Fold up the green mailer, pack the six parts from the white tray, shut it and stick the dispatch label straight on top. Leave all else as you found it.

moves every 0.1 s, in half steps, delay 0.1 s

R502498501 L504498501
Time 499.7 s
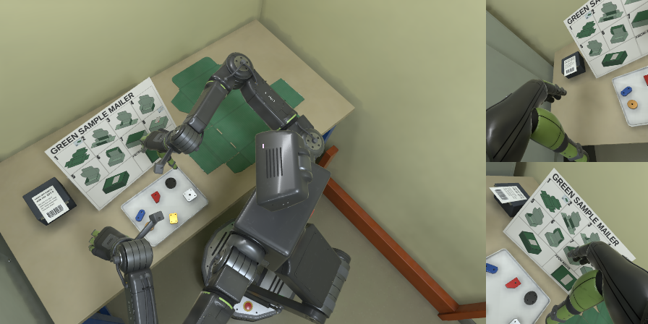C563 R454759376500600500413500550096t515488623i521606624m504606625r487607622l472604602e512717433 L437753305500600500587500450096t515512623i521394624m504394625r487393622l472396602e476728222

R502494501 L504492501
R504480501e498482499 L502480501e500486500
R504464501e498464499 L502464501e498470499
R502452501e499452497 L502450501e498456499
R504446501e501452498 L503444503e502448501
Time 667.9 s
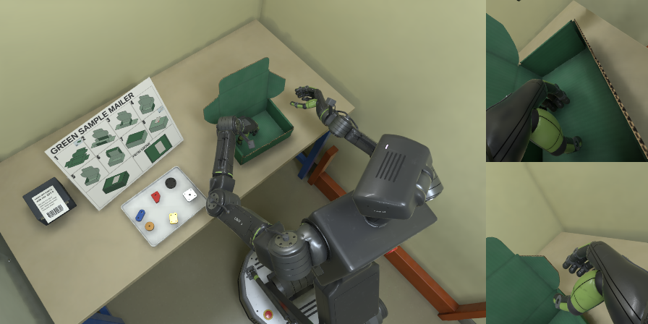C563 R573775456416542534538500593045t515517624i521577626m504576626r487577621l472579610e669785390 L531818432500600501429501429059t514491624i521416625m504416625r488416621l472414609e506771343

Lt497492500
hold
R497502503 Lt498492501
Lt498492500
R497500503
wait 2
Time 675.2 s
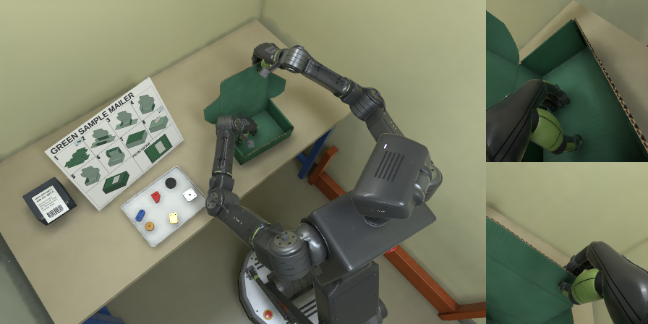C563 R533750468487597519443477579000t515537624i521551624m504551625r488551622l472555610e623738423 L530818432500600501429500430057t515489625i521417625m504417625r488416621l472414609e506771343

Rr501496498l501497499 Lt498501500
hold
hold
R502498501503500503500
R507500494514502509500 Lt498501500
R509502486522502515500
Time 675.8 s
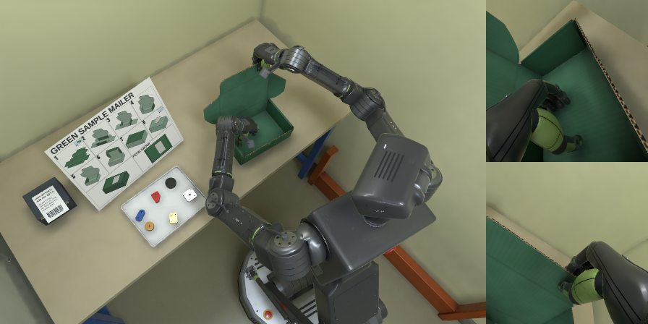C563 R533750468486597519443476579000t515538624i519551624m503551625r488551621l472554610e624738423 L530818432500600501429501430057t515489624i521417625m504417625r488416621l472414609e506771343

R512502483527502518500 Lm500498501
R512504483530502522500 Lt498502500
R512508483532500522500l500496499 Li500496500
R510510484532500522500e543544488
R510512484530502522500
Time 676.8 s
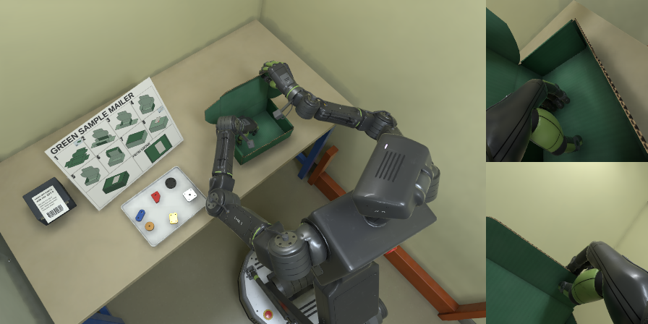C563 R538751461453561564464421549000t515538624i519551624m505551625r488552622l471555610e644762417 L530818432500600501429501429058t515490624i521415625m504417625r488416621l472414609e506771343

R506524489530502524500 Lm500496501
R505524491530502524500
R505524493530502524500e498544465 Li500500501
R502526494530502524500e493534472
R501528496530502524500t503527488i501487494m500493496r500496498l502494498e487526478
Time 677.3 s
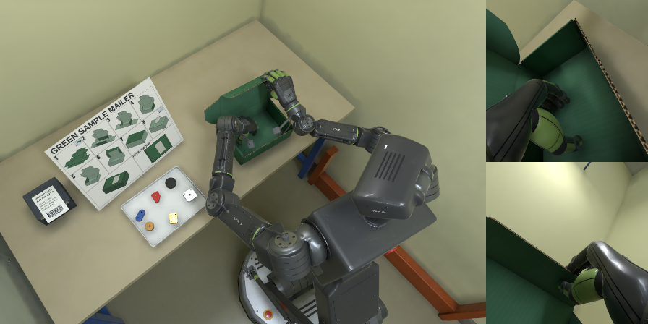C563 R540754459444529578482404523000t515538624i519551624m505551625r488552622l471555610e648775408 L530818432500600501429501429058t515490624i521415625m504417625r488416621l472414609e506771343

R501528496529500525500 Lt499502501i500501500
R501524496528500523500
R499522496523500519500i498489494
R498514499512500513500
R496506501504500506500
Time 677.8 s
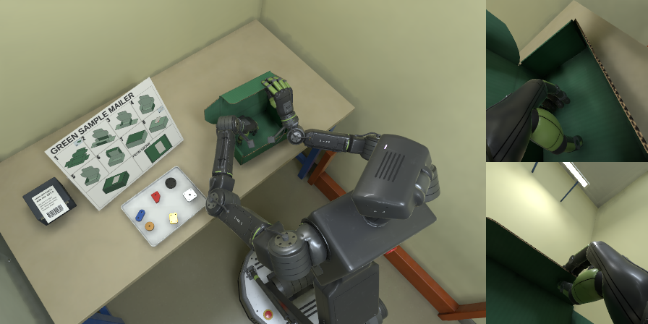C563 R541758457442499581500400498000t515538624i523551624m505551625r487552621l472554610e644779405 L530818433500600501429501429059t515490625i521416626m504416625r488416621l472414609e506771343

hold
hold
Rt502520492i499491496m500495497r501497499l501497499
Rt501507498i500497499m500498499r500499500l500499500
Rt500499500i500501500m500501500r500501500l500501500 Li501501499
Rt500497500i500503500m500503500r500503500l501501499 Lt500501499
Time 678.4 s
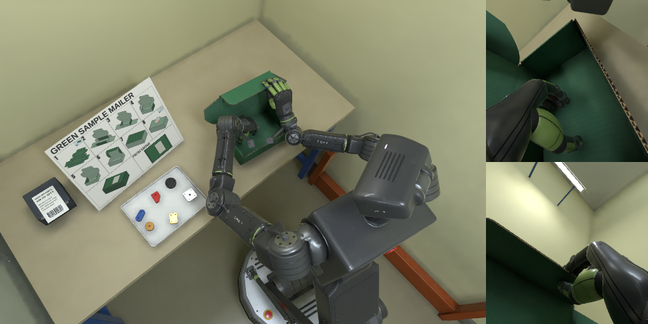C563 R541759457442494581503400494000t515537624i521552624m505552625r487552622l471555610e643779404 L530818433500600501429501429059t515490625i521416626m504416625r488416621l472414609e506771343

Rt500495500i500505500m500505500r500506500l502501499
Rt500483500i500514500m500520499r499517500l501518499 Lm500498501
Rt500474500i500527500m500530500r500526500l501530498 Li499499501
Rt500480500i500521501m500523500r501520500l502528498
Ri500517500m499512500r501511500l504520496
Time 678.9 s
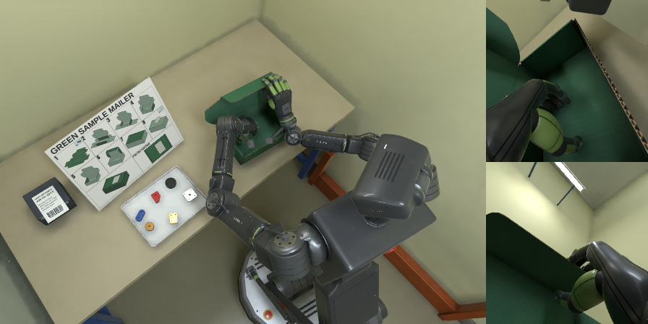C563 R541759457442493581503400494034t515521624i521568625m505572625r486570622l472574610e642779404 L530819433500600501429501430059t515490624i522417625m504416625r488416621l472414609e506771343

Ri499510500r500506499l502507498 Lt500500501
Ri499507500l500498501
Rl500495502
Rr500501500l500495502 Lm500499501
Ri500498500l499496501
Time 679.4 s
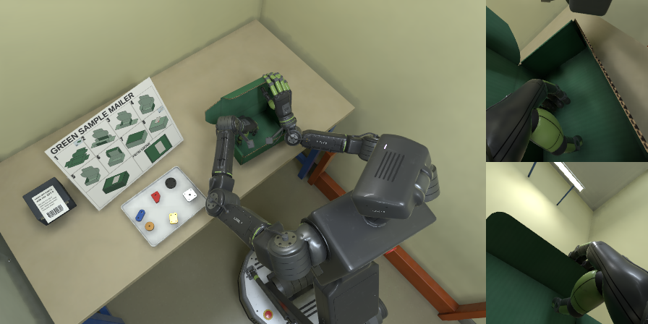C563 R541760457442493581504400495060t515510624i521588625m504583625r487584621l474590608e642779404 L530818432500600501429501430058t515490624i521417626m504416625r488416621l472414609e506771343

R500498500498500499500i500496500l499495501
R499494504489500494500i500496500
R497490508480500486500l499496501
R495484507475500482500 Li499498500
R495482507473500482500i501499500 Lm500500501
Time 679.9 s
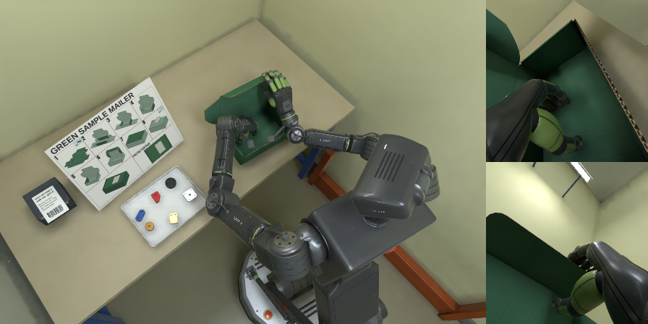C563 R540758458442506581496400505058t515510624i520584625m504583625r487584621l472585609e644779404 L530818433500600501429501430058t515490624i521417626m504416625r488416621l472414609e506771343

R495482507473500482500
R493482506473500482500
R493482508473500482500l500501500
R493482508473500480500l500502500e497464531 Lt500500501
R495482509471500479500
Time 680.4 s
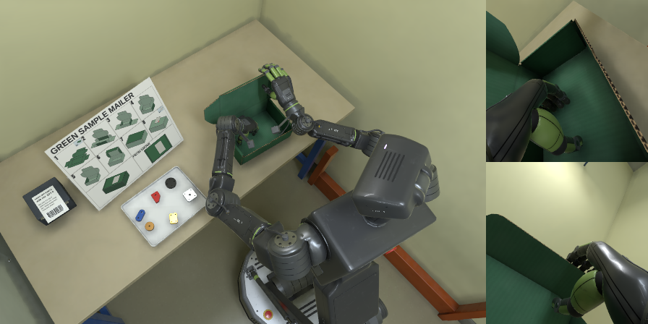C563 R539755460446537576479407530058t515510624i521583625m504583625r487584621l472585610e646777407 L530818433500600501429501430059t515490624i520417625m504416625r488416621l472414609e506771343

R495484509471500481500
R493488506475500482500 Lt500499500
R492488504478500484500 Li501499500m500499500
R495492502486500491500
R501494498
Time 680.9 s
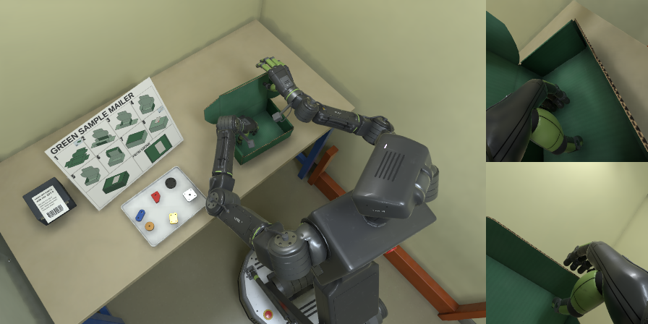C563 R538752461454561564464421550058t515510624i521583625m504584625r487584621l472586610e643766415 L530818433500600501429501430059t515490625i521416625m504416625r488416621l472414609e506771343

R512482483498500499500 Li501501499
R524464468497500497500 L497524490i501501500
R539462459495496496500e533478510 L498504493t499499500
R553476455493492495500e555478507 L502476494498498499500m499500501
R564512458490484492500e582486496 L503438491i500501500
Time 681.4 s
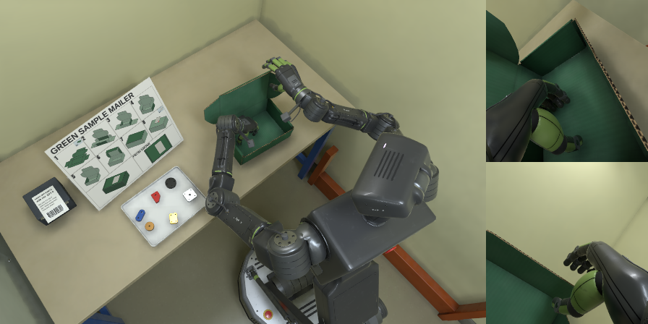C563 R545746455454565561461424552058t515510624i521583625m504583625r487584621l472586610e647762417 L530818432500600500429499429059t515489625i522416625m504415625r488416621l472414609e506771343

R569548457488478487500e601488486 L501406485m500501500
R561564456483476483500 L497400480500494500500
R543570458480476480500 L491410478499488497500
R525564467480476478500 L484440475498478495500
R511554474483474477500 L479468475498468495500
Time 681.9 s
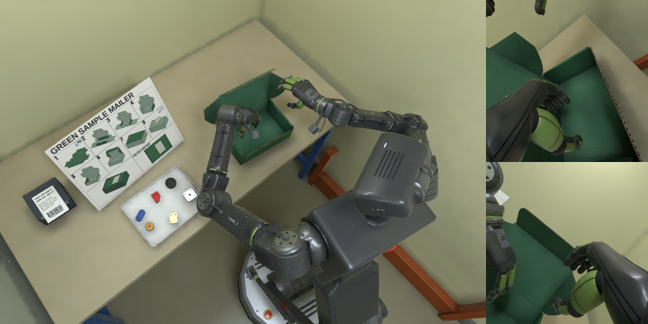C563 R559759444454577544443436552058t515510624i521583625m504584625r487584621l472586610e670758414 L530797429500600500433500426058t515489624i521417625m504416626r488416621l472414609e499766341

R500542483487472476500 L477486477498464495500
R491534488489474477500 L479494477496464494500
R488530493490474475500 L481494476496464494500
R485528495490472475500 L481494476498464495500
R485526495491472478500 L479494475498464495500
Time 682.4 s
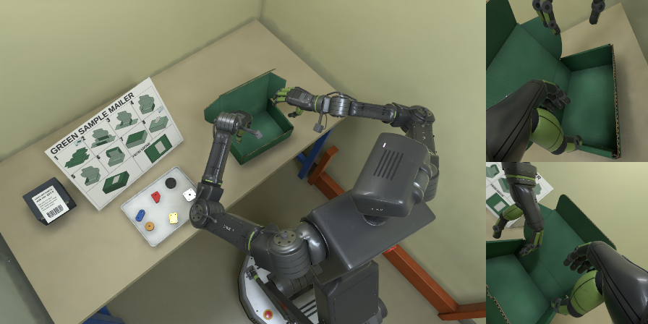C563 R559773440467592522417461539058t515510624i521583625m504584625r487584621l472586610e672750417 L524792422506600498464501407058t515489624i521417625m504416626r488416621l472414609e495769333

R484526492491472478500 L479496475496464494500
R484528492490472475500 L479494475496464494500
R483528494490472475500 L481494476498464495500
R485528495492472476500 L479494477497464497500
R485526495491474478500 L481494476497464497500
